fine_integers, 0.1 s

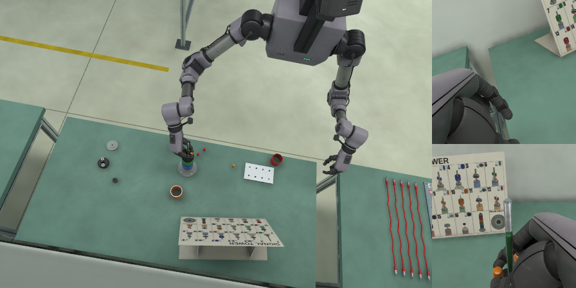R 545 -388 210, 2 59 -80, 97 -20 -12, 1, tips 15 34 125, 21 57 126, 5 44 69, -11 41 61, -27 38 55. L 469 279 160, -1 -30 -95, -99 -10 4, 14, tips 15 -26 125, 22 -67 126, 5 -43 74, -11 -40 66, -27 -37 59. Base. Camera 1042 -317 1452, -42 3 -91, -15 98 10
54485,-38836,21008,-20435,-16055,-5496,141,1474,3372,12452,2125,5659,12603,500,4367,6865,-1150,4094,6052,-2728,3836,5521,46926,27869,15970,21495,-19370,2936,1405,1517,-2612,12455,2225,-6704,12565,500,-4330,7397,-1130,-4007,6609,-2698,-3729,5899,0,0,0

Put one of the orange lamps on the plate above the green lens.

54485,-38835,20505,-20438,-16054,-5495,0,1652,3919,12333,2029,5004,12398,500,4365,6907,-1143,4133,6008,-2715,3877,5478,46927,27876,15975,21496,-19371,2936,1415,1526,-2606,12457,2250,-6707,12564,500,-4331,7408,-1140,-4045,6605,-2726,-3722,5908,9,-4,-1
